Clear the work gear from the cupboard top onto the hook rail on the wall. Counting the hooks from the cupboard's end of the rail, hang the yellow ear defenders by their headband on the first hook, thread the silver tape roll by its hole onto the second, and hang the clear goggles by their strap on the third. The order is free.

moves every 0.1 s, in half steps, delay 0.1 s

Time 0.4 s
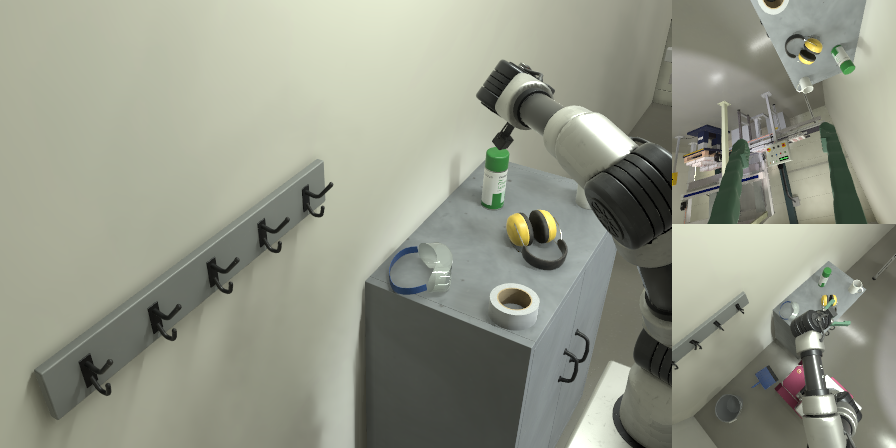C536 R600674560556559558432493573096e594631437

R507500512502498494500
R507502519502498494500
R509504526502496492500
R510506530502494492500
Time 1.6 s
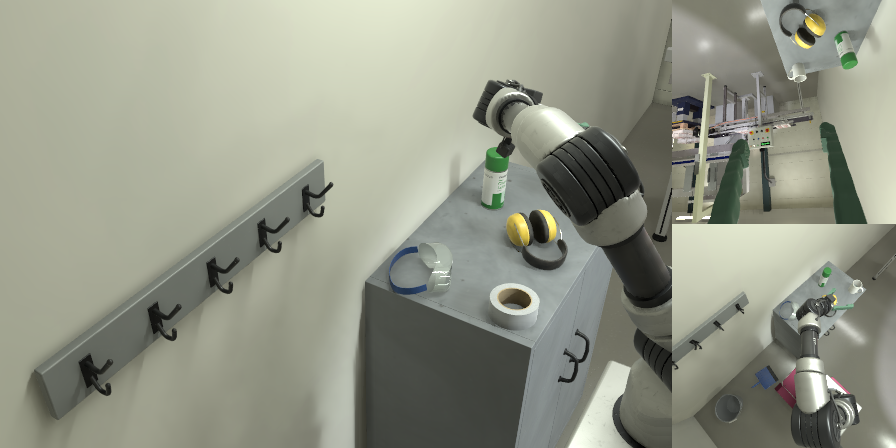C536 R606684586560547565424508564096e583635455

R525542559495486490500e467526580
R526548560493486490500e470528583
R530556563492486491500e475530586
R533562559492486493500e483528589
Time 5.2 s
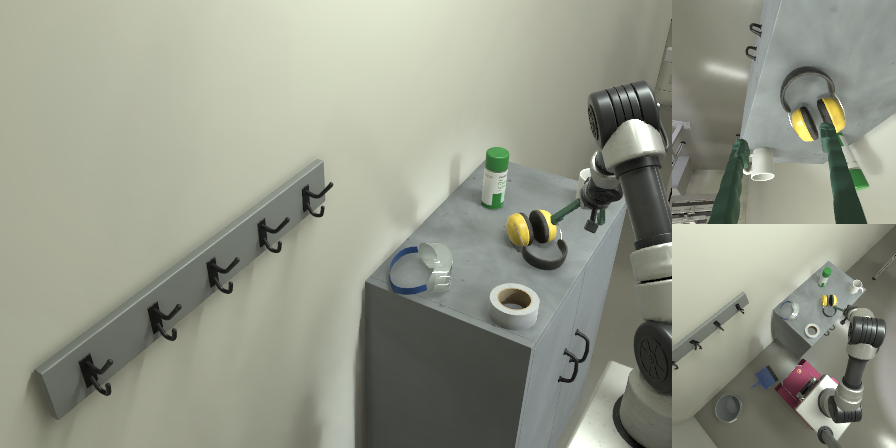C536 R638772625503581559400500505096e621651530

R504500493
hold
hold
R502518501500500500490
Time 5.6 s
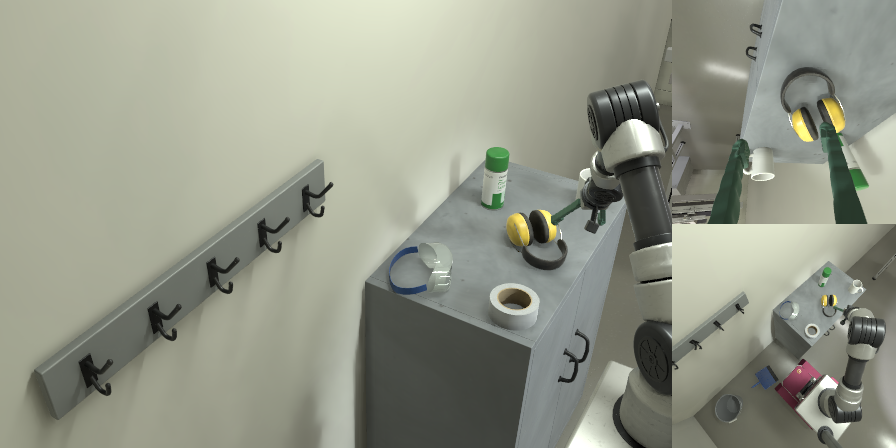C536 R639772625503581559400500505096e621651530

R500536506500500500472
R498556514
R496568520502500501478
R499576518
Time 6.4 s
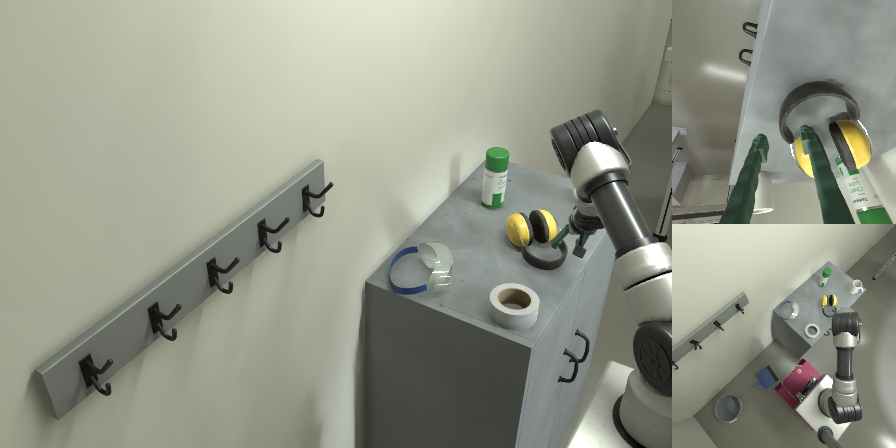C536 R637797632503581558400500506044e611674545

R502538513
R502532513
R503524511
R503512505
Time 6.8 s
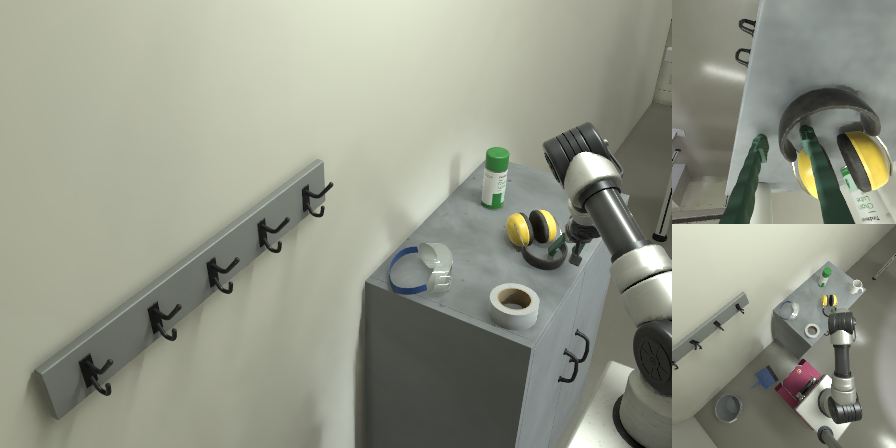C536 R637804636503581559400500505044e610682548

R504504499
hold
R502500499502500501460
R501500496500500500460
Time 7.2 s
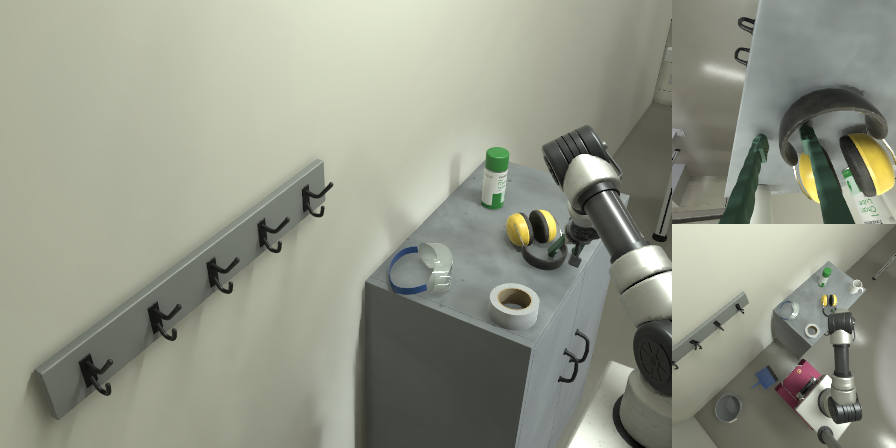C536 R638805636503581559400500506036e610683549

R501498496500500500464
hold
hold
hold
hold
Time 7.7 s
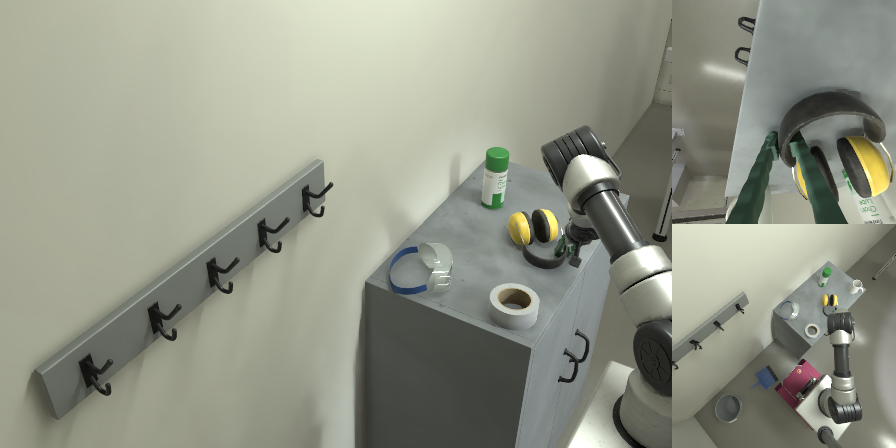C536 R638805636503581559400500506008e610682549

hold
R501498498
hold
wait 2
R503478497
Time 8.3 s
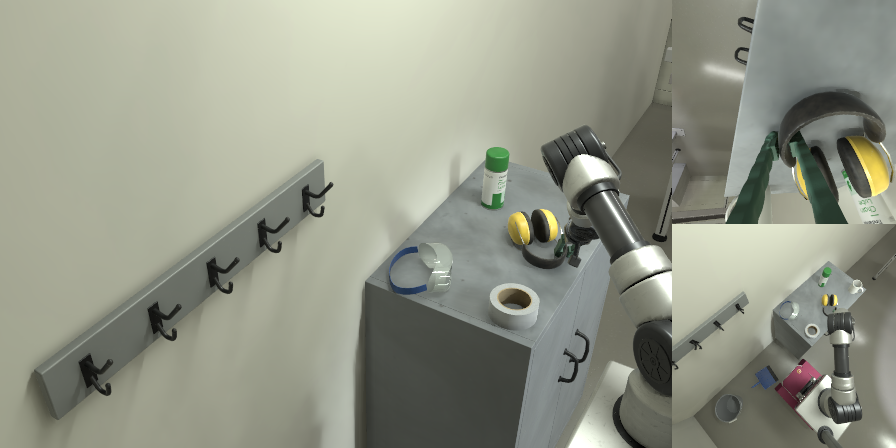C536 R637805636503581559400500506008e610682549

R506454495
R506432493e530448484
R509416492e542436477
R508408494e550432471
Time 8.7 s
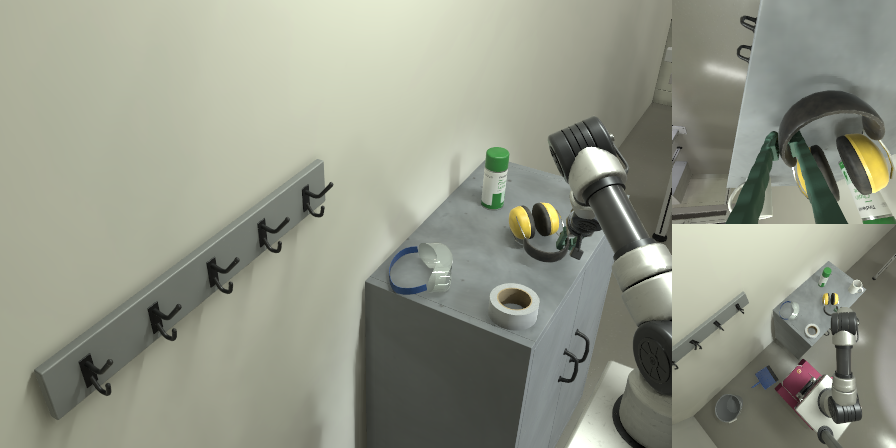C536 R638794635504581559400500506009e616670544

R507410492e563436470
R501418490499500504500e575442470
R496424491e592454470
R483418487501506511500e601458469
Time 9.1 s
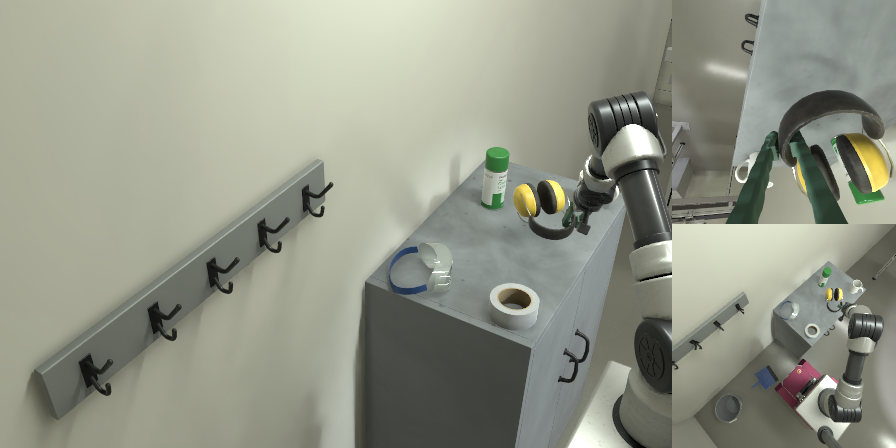C536 R638778634503581558400500506009e627658537

R463410469500516523500e589458459
R442412450496524534500e561462455
R425416441495530540500e531466457
R419426435492532543500e509470461
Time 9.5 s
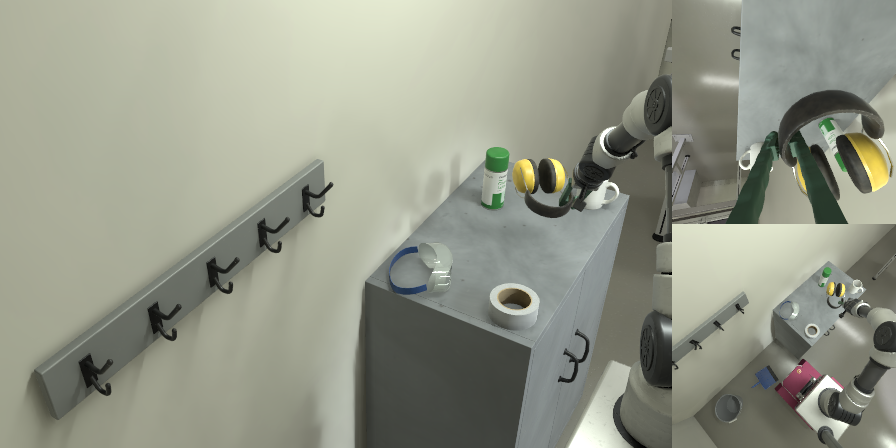C536 R631760629499582557402487517009e646645525

R417434432490532543500
R416438430488532542500
R414444429486532540500
R410448430486534540500
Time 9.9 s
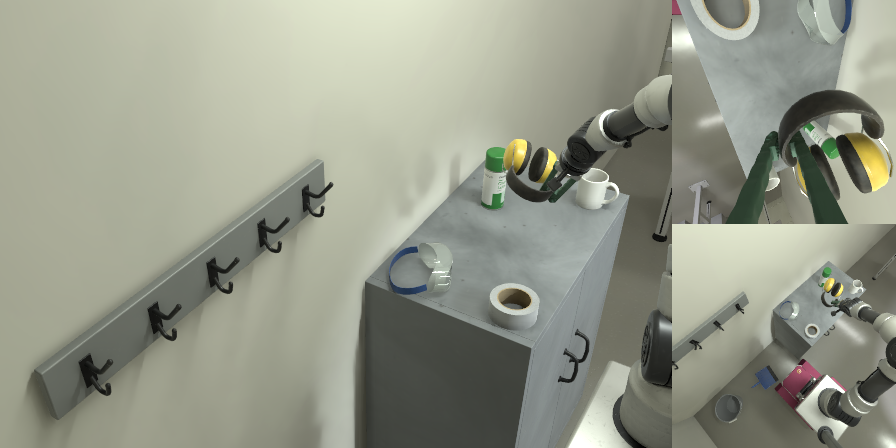C536 R613745614489584553417462542009e648635512

R406448429484534541500
R405448425484534541500
R410450424483534539500
R406450423481534538500
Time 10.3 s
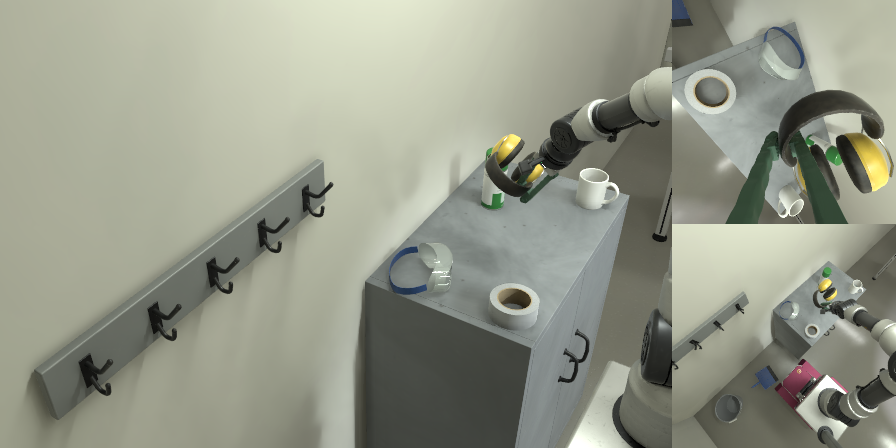C536 R592735599478585548444449565009e644629500

R406452421479534536500
R408452421480534534500
R408452421478534533500
R408454423478534533500
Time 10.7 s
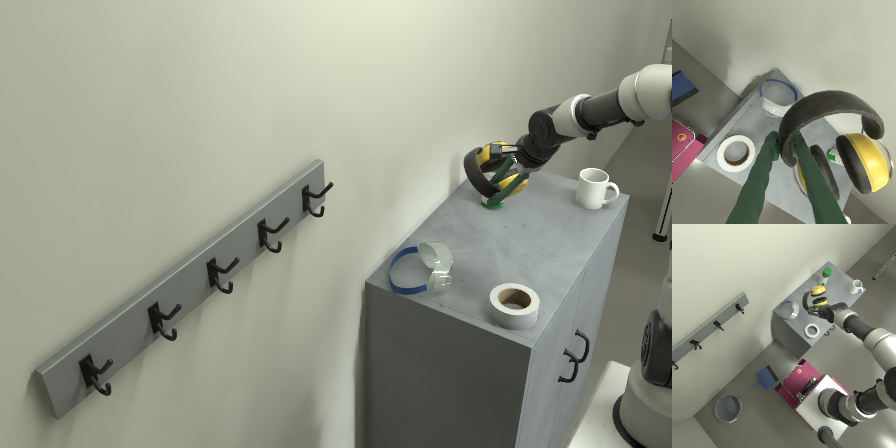C536 R568724580467585541482451585009e636623486

R408456423476534533500
R410458422474532532500
R413458421474532532500
R416458422473532530500
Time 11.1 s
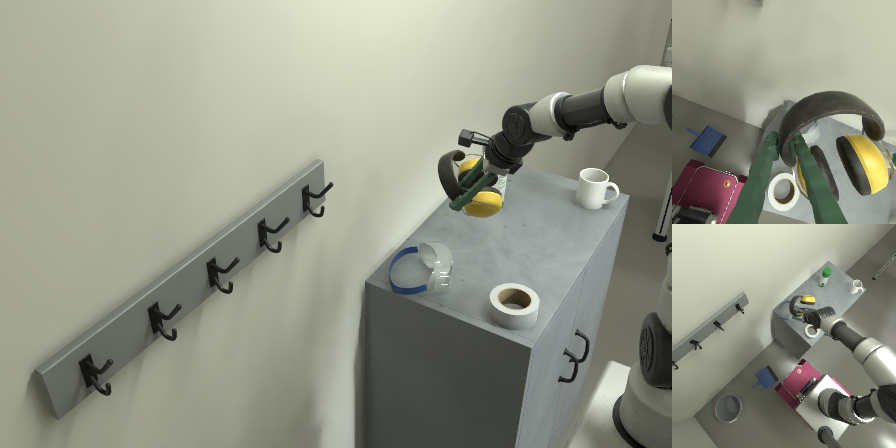C536 R549716566459584535511466593009e632622480

R415460419471532527500
R415462421471532527500
R411462420469532527500
R410462422469530527500
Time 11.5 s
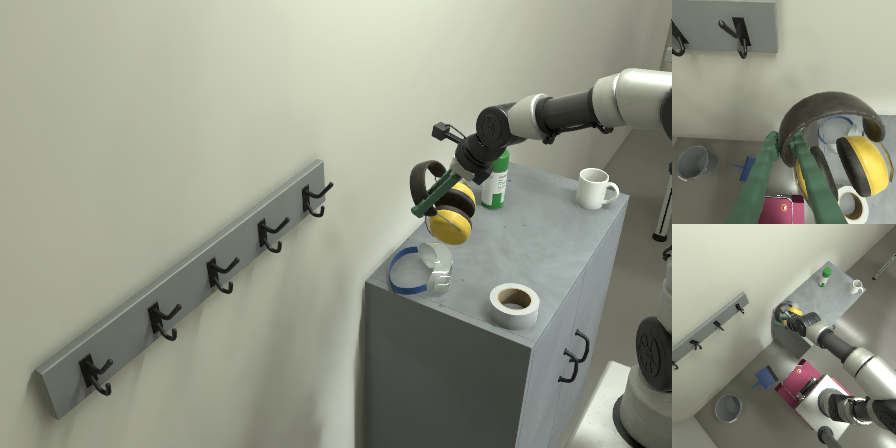C536 R529709549450581529539491592008e628621474

R418466431471526523500
R426468439474522519500
R438470447479518515500
R451472455487512511500
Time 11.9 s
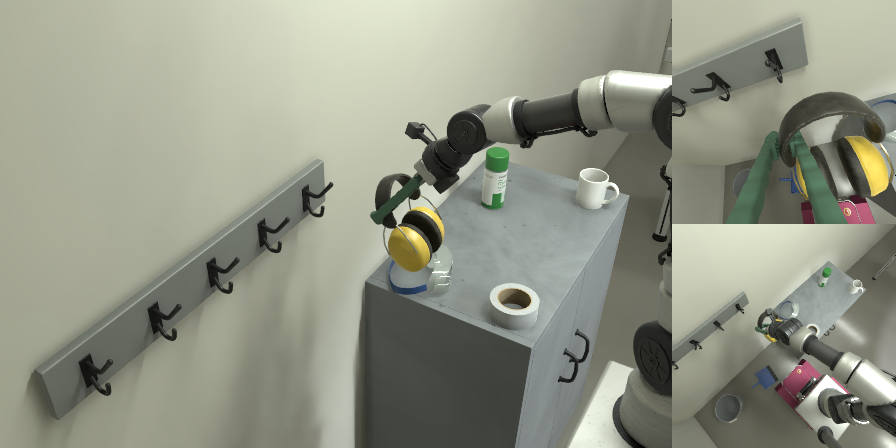C536 R509702534442578523557519580008e624622474

R468478468494506505500
R485484481497502503500
R498492491
hold
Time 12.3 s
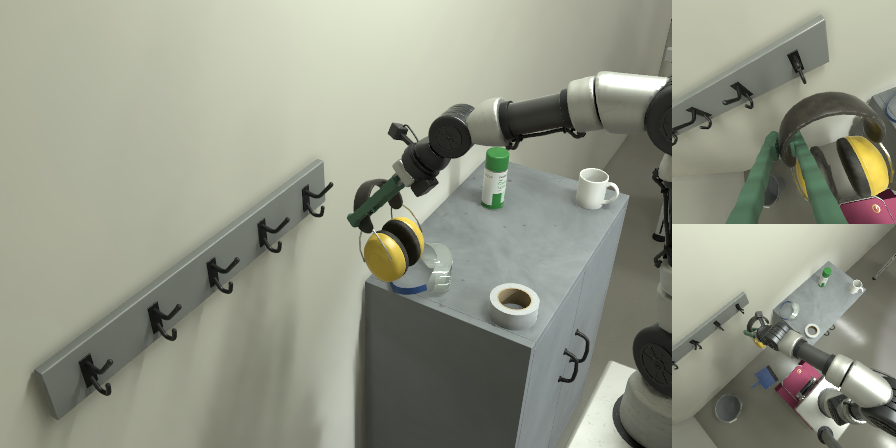C536 R500698527440577521561527575008e621622475

hold
hold
hold
R510494501501500498500
hold
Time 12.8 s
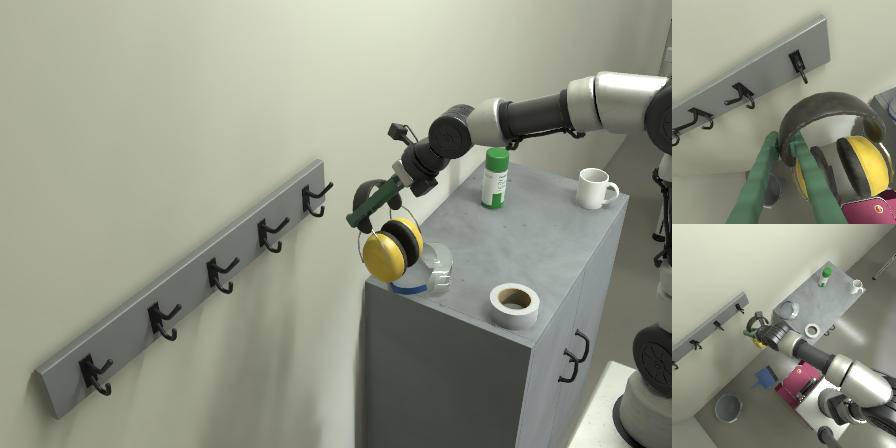C536 R500698527439577521560527575008e621622475

hold
hold
R493494508502498501500
R477494521503498503500
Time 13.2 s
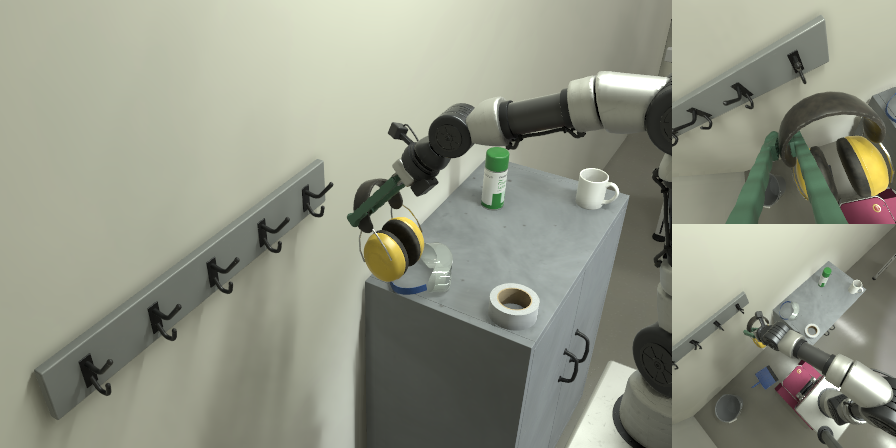C536 R499698528439577522560526575008e621622475

R462496531503498503500
R452496536505498504500
R450494536507498504500
R452494536508498507500
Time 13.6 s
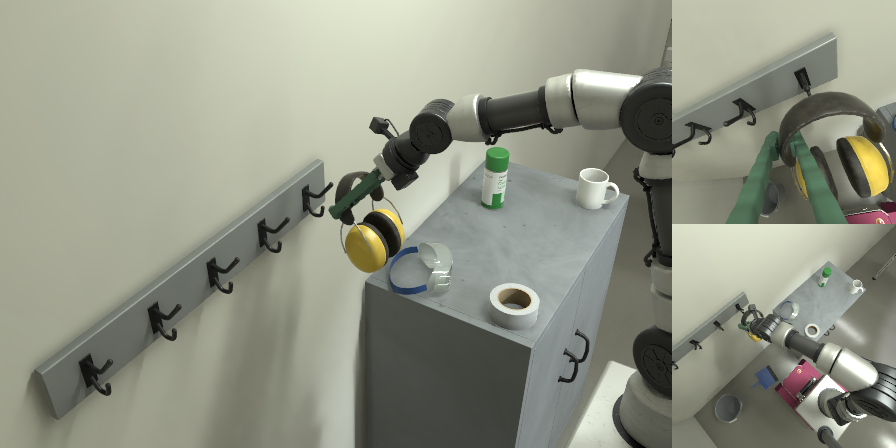C536 R489698535438575523558525577008e613626484

R458498531507498506500
R463506527506498508500
R469514522508500509500
R476520518507500510500
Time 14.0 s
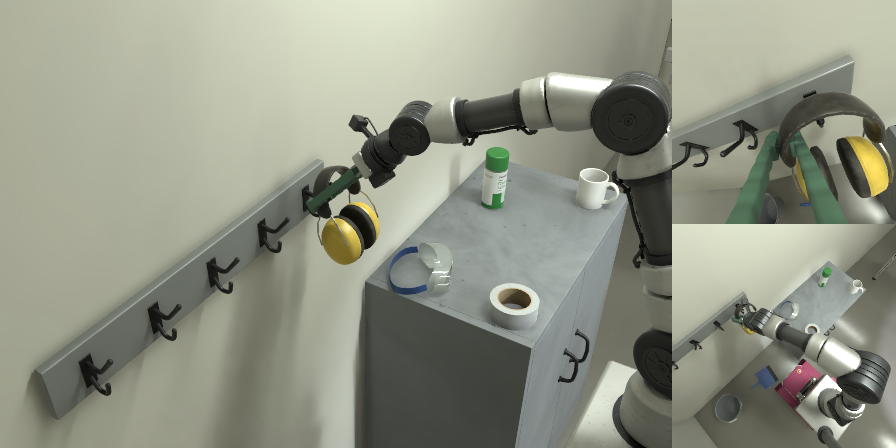C536 R479700542433570526556524579008e606629490

R481522515507500510500
R483524516507500510500
R487520511507500510500
R493518504506502508500
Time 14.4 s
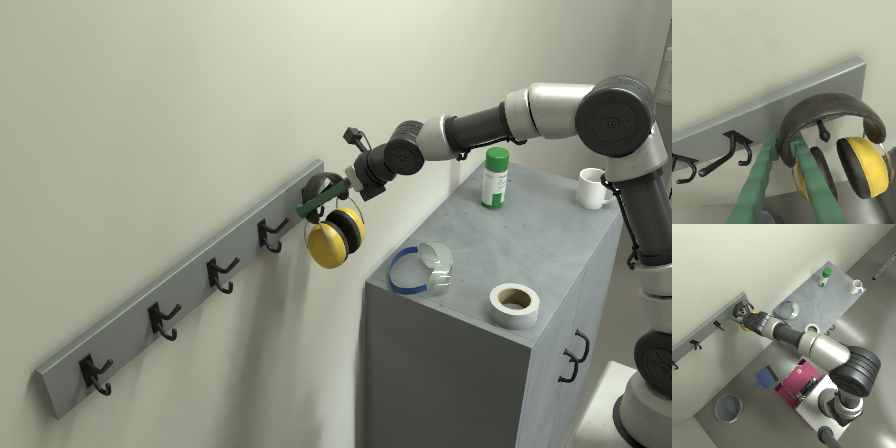C536 R475705545428563529554524580008e603631492

R497518503506502508500
R498518501506500508500
R497516503506500508500
R497512503505500506500
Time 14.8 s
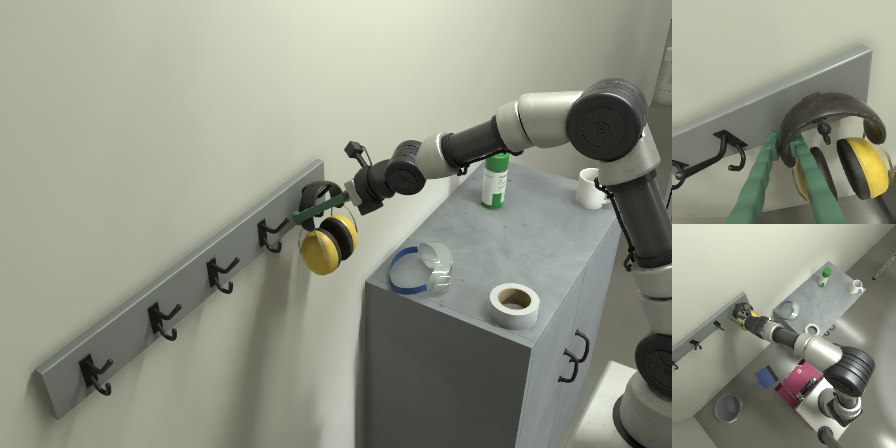C536 R472710547424556533553524581008e599632491

R500506500503500503500
R506502500501502502516
hold
R503496497
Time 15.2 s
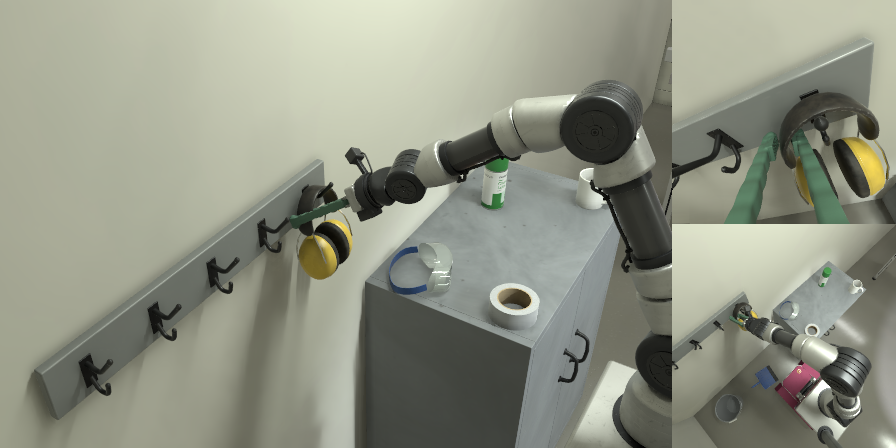C536 R472712547423555533553524581024e598633490

hold
hold
hold
hold
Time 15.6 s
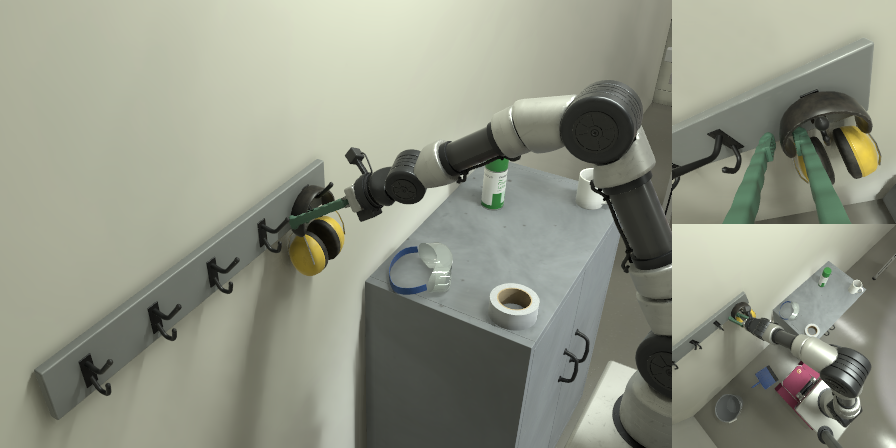C536 R472712547423555534553524581025e598633490

hold
hold
hold
R501498496
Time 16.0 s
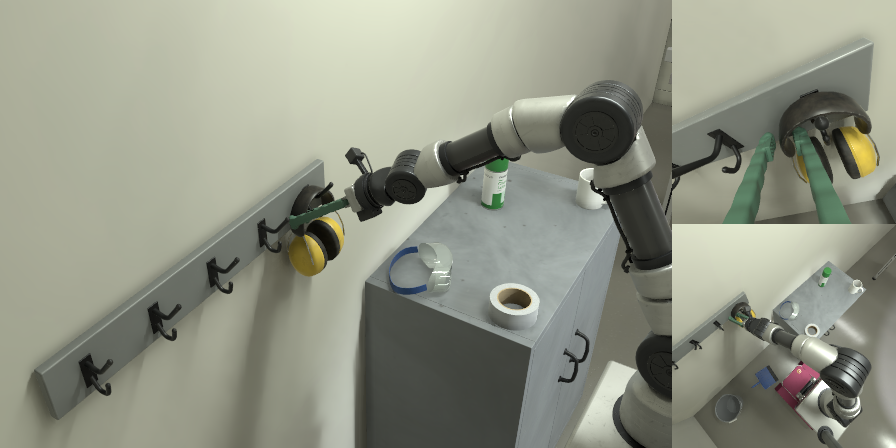C536 R472712547423555534553524581025e598633490

hold
hold
hold
R520492489
R537486479
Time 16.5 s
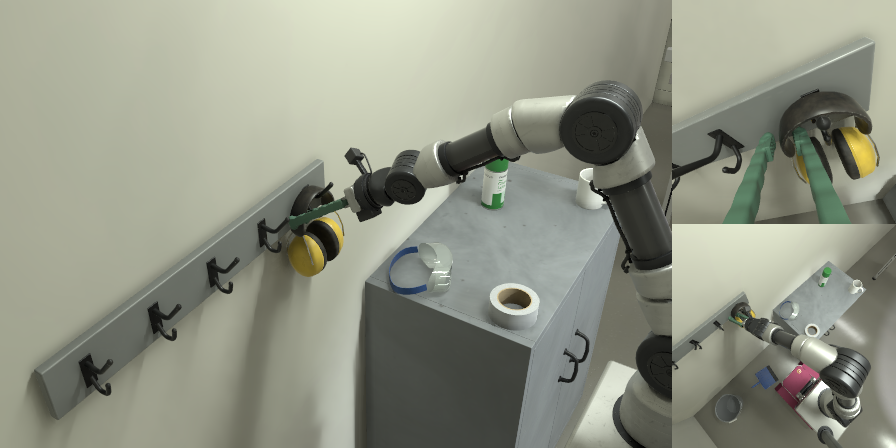C536 R472712547423555534553524581025e599632489

R551478473
R559476469
R567476463
R578480462499498498505
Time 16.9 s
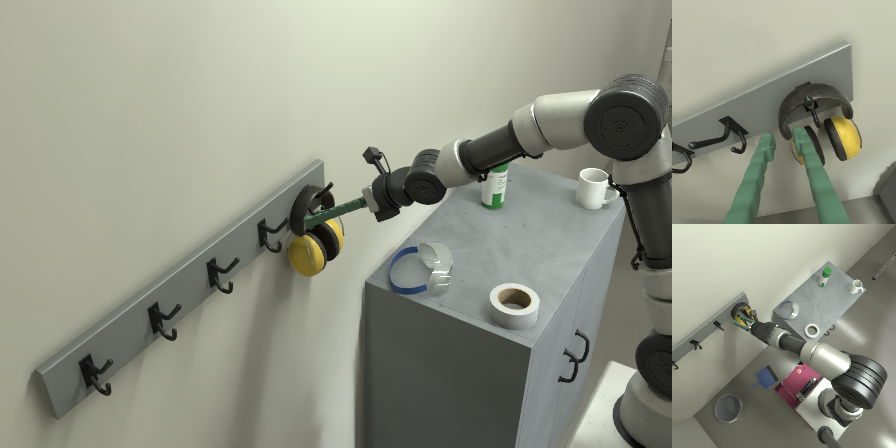C536 R483708541423554534553524581025e609626483

R589496482499498496500
R597516511500500492508
R599536541501500490500
R594550565501498488505
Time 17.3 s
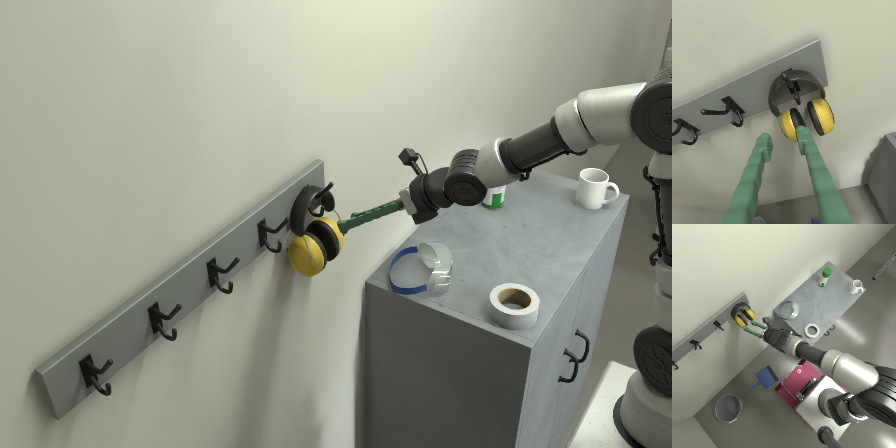C536 R501710539426557534554521582035e622623482

R589560580500498485500
R579564585499498483505
R571568585501498484500
R567572584500498485505
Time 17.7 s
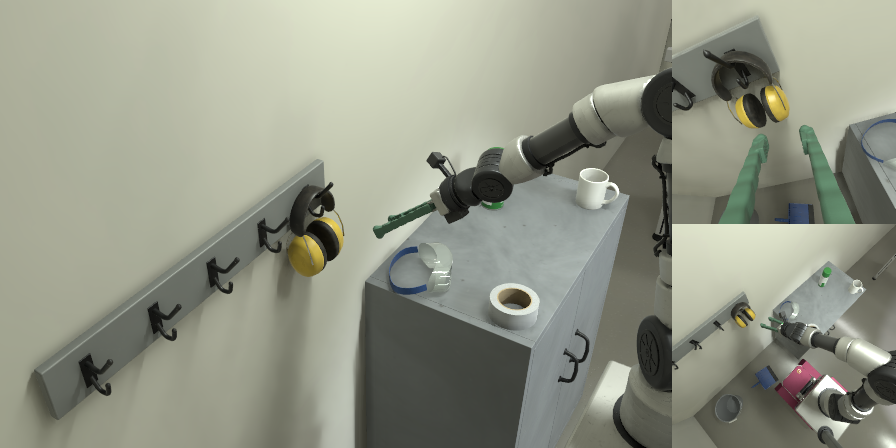C536 R518724556432565533554514583045e629628499

R565576583500498485500
R563580585500498485500
R551584575502498486500
R544590571503498484500
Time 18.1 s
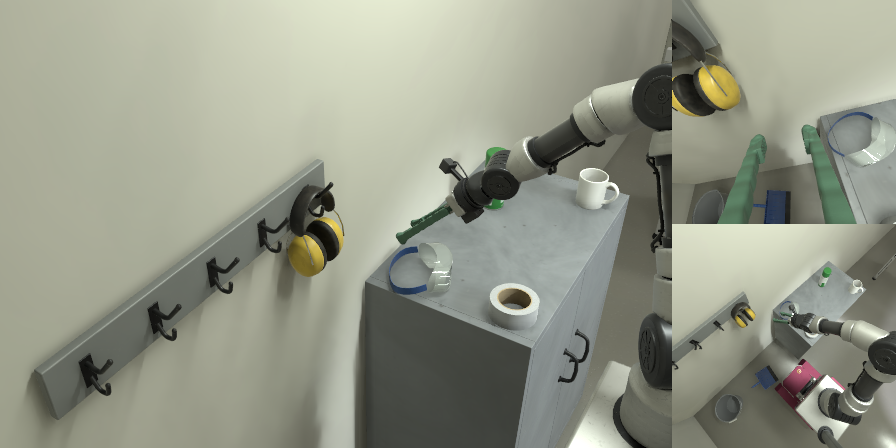C536 R531742574439572532554509584050e633638517

R537596565503498484500
R535600558500498485505
R527598545501500488500
R514588529502500492500
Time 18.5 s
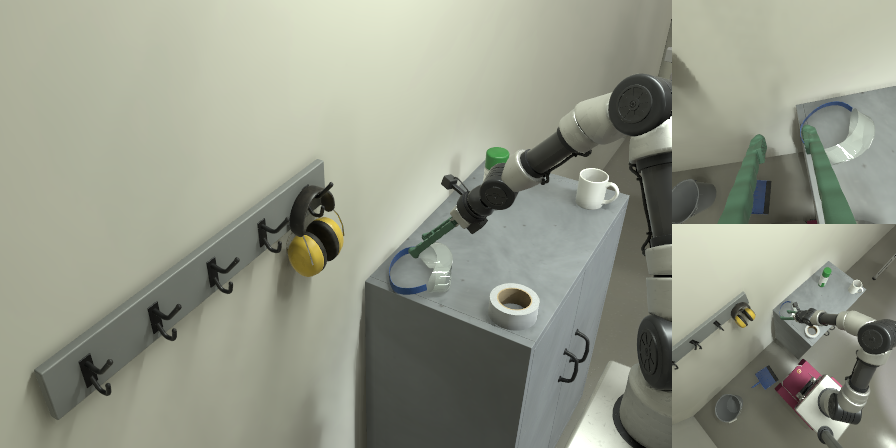C536 R538764588446579531552502585055e628650531

R506568516502500494497
R502546509
R503524503
R502508499
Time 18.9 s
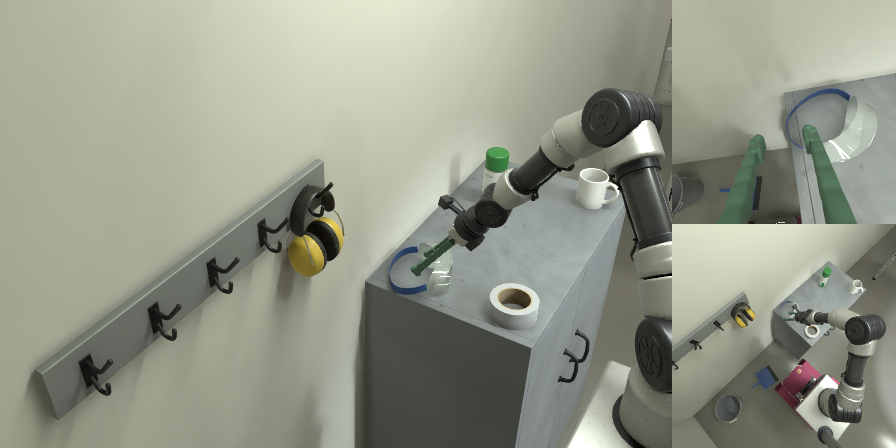C536 R539778592449580531552500585052e621656535

hold
hold
hold
R502496499
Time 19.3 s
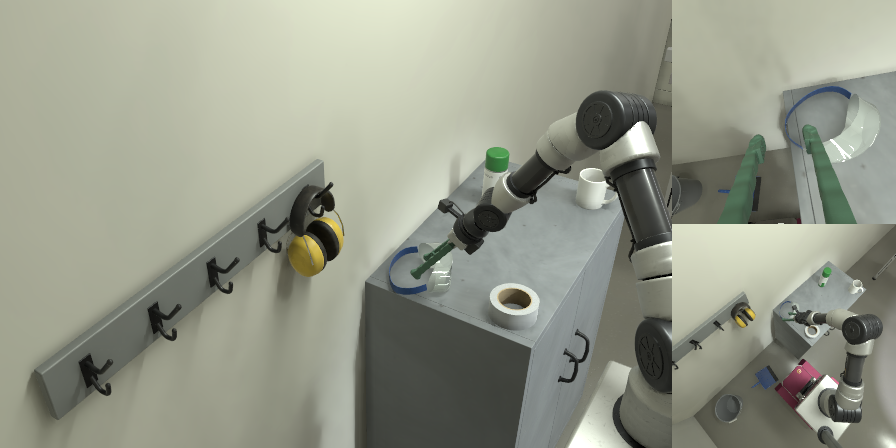C536 R539779591449580531552500585052e620656535

hold
hold
R502502501501500498497
R497516503
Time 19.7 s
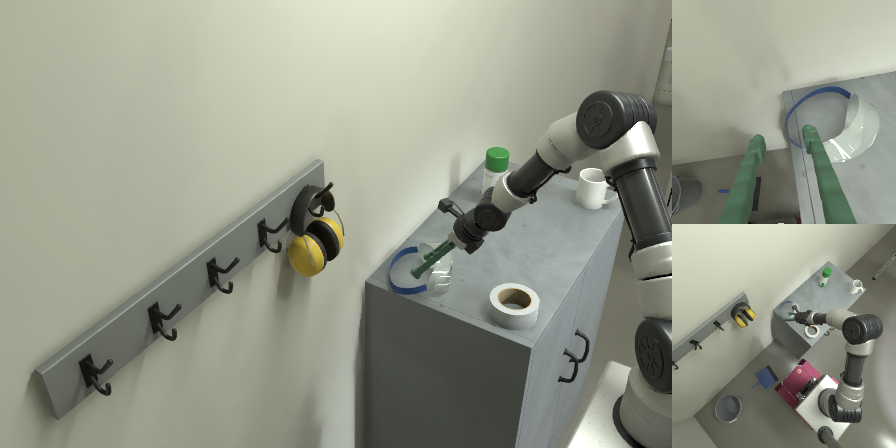C536 R539779592450580532552499585049e620656535

R488534507500500500494
R478556512
R474566518500500500497
R475564514
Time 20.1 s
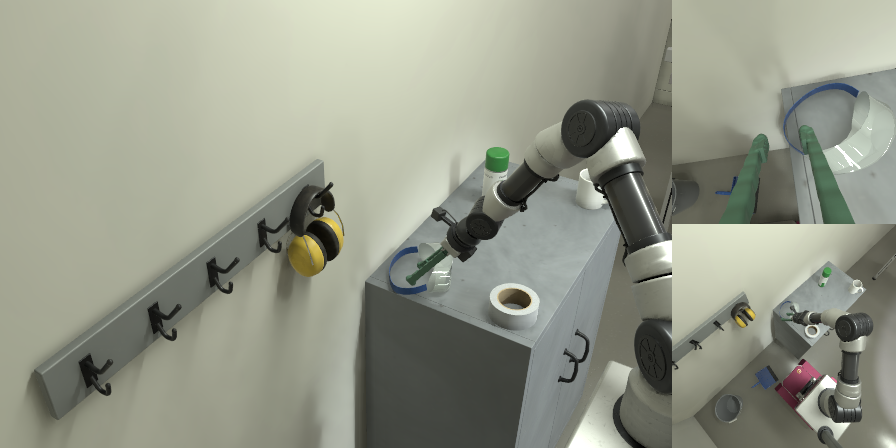C536 R534790595450581531552500585040e613665540

R480552511
R483542508
R484536506
R486532504
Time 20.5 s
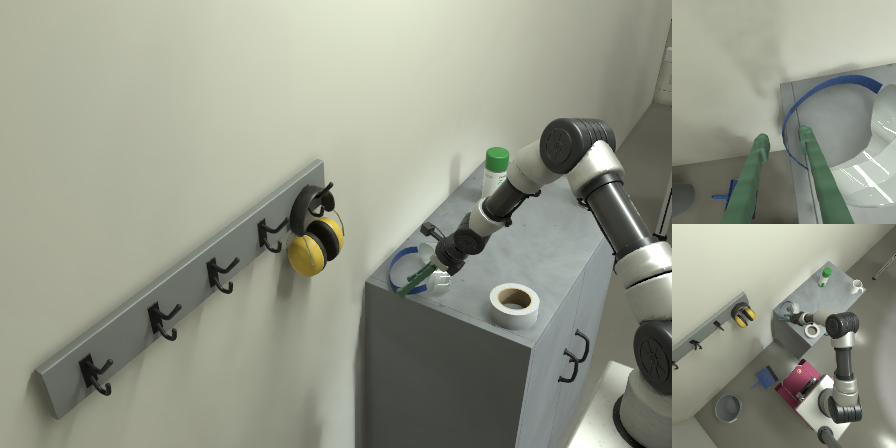C536 R529800597450581531552500585040e606674543

R491528502
R496514501
hold
hold
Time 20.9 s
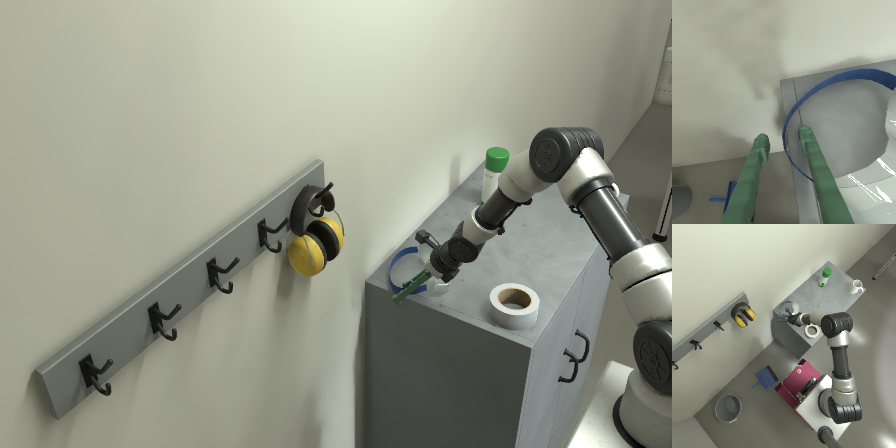C536 R528804598450581531552500585040e604677544

R503498497502500501460
hold
R501498498
R501498498
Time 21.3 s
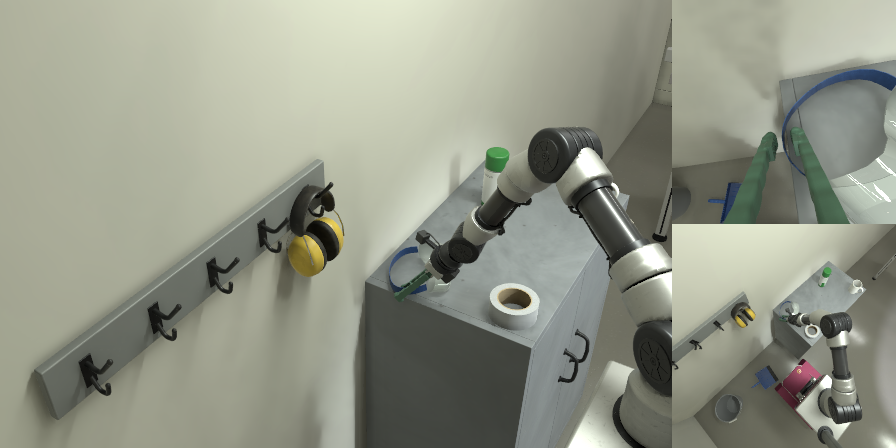C536 R528804598450580532552499585004e603677544

hold
hold
hold
hold
R506478495
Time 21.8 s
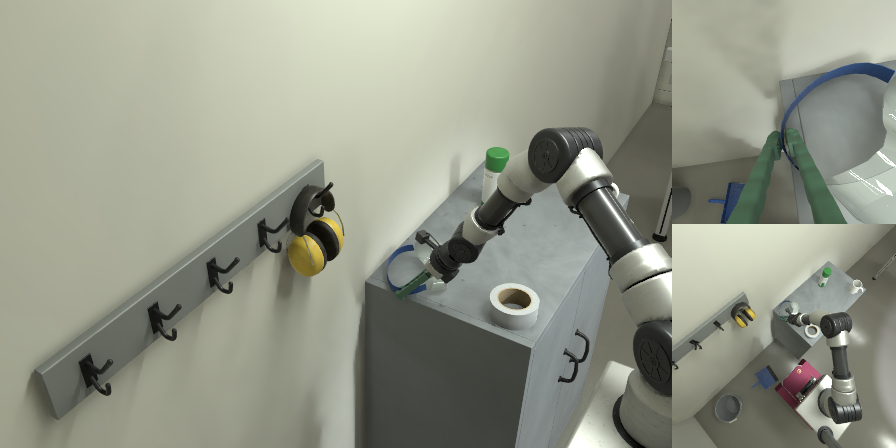C536 R528805598450580532552499585004e603677544

R508456494
R509430490
R506414485499500502500
R498402472503504505500
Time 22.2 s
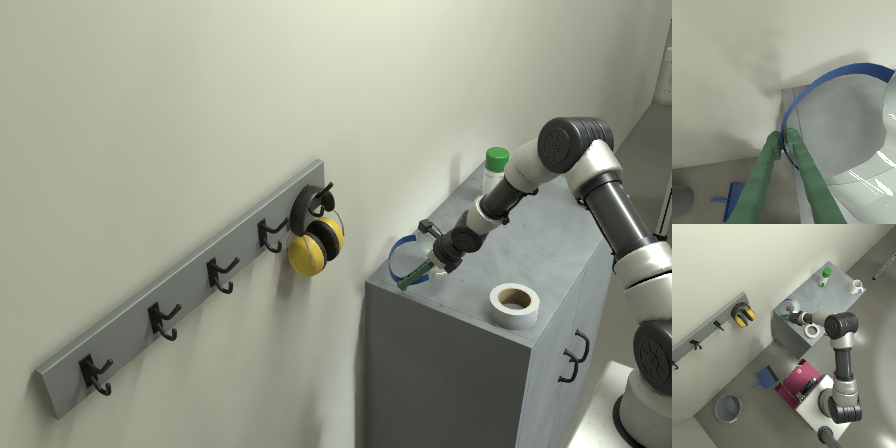C536 R529791596449580532553500585004e608667540

R488394461505508510500
R475396441508512517500
R467400428510516522500
R462406422512518524500
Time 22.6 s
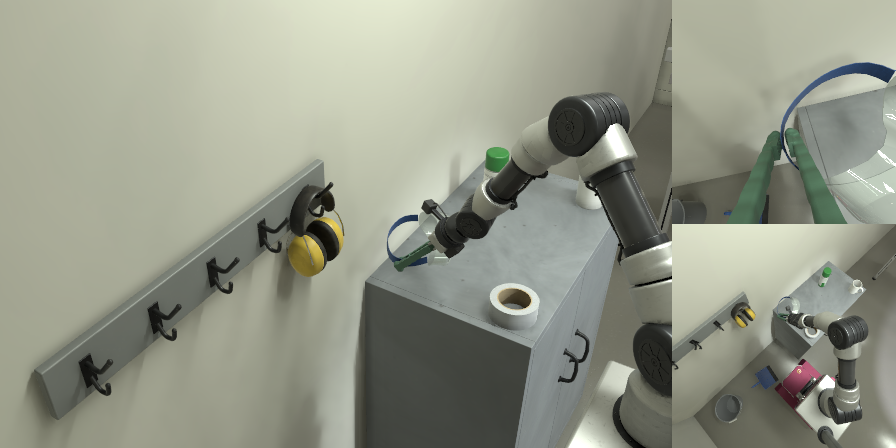C536 R524769585443571541560502580004e603649522

R455408418512518524500
R452416413512518524500
R454422408513518527500
R455426402513516527500
